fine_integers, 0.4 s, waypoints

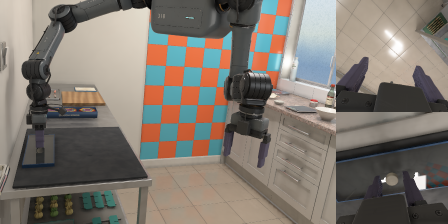R 450 -349 46, 0 0 -100, -54 -84 0, 44. L 274 421 190, 0 0 -100, 0 -100 0, 94. Base. Camera 1080 726 524, -78 -57 -26, -61 79 9
45001,-34882,4645,-30100,8867,73,4400,27392,42056,19023,-31415,-2,-2,9400,0,0,0

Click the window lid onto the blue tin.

45001,-34882,3845,-30097,9001,-103,4400,27328,42068,19034,-31416,-1,-1,9400,-1,0,-2
